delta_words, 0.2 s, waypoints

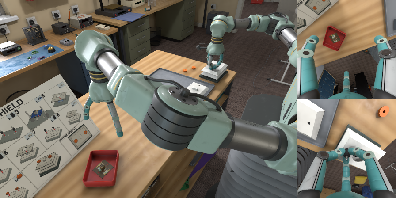R 342 575 995, 0 100 0, 64 0 77, 7, tips 0 -12 145, 11 6 146, -10 4 145. L -144 435 460, 0 100 0, 54 0 84, 142, tips 0 82 147, 71 -41 147, -71 -41 147. Base. Camera 655, -3 62 78, 100 5 0

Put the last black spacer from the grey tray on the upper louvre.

R right 0 tipaway 0 open 3t500498500i502501500m498502500 L right 0 tipaway 0 B500500500
